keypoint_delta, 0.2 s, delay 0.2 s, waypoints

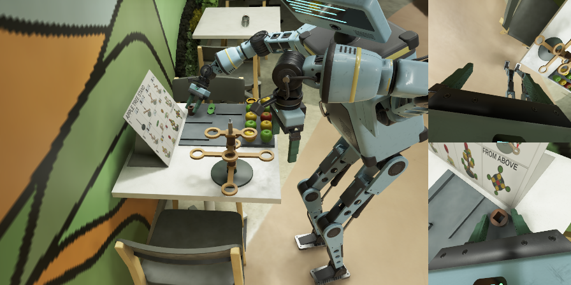R -173 978 1550, -48 75 -46, -69 0 72, 48. L 151 572 718, 0 100 0, -20 0 98, 110. Base. Camera 1749, -3 61 79, 100 5 0

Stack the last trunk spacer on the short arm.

R500499500473501529528500471 L500500500501500500500500500 B500500500
